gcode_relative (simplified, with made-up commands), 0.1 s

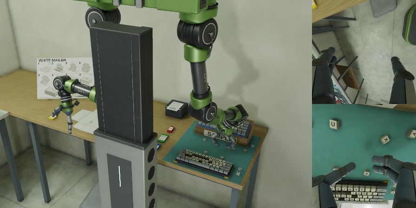R 431 -275 838, 0 -2 -100, 19 -98 2, 34, tips 0 -26 130, 12 25 131, -12 25 131. L 47 524 976, -4 36 -93, -27 -90 -33, 126, tips 0 75 145, 12 -74 147, -12 -74 147. Base. Camera -1126 -686 1933, 78 42 -47, 47 -88 0

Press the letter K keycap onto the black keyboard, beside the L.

T1 G91 G1 X8.8 Y-6.7 Z0.2 A-0.1 B0.1 C-2.5 S34.3
